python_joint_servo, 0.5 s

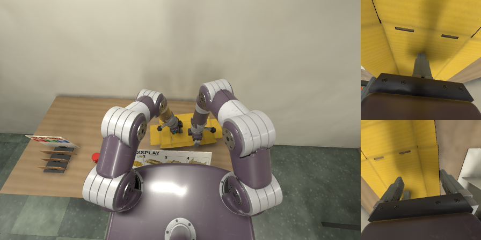R joints -19 45 48 80 -12 4 -66, 386 -77 59, 5 0 -100, -99 -13 -5, 94. L joints -15 60 47 56 67 20 -134, 446 14 19, 5 -34 -94, 99 11 2, 0. Torso joints 855. Base. Camera 5 1 915, 51 1 -86, 3 -100 0
right.servo_j([-0.338, 0.792, 0.835, 1.399, -0.201, 0.067, -1.159])
right.gripper.move(0.094)
left.servo_j([-0.258, 1.046, 0.825, 0.986, 1.172, 0.349, -2.332])
left.gripper.move(0.000)
torso.move(0.855)
base.move(0.000, 0.000, 0.000)

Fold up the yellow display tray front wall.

right.servo_j([-0.324, 0.835, 0.720, 1.457, -0.087, 0.069, -1.296])
left.servo_j([-0.260, 1.088, 0.814, 0.964, 1.169, 0.355, -2.328])
torso.move(0.854)
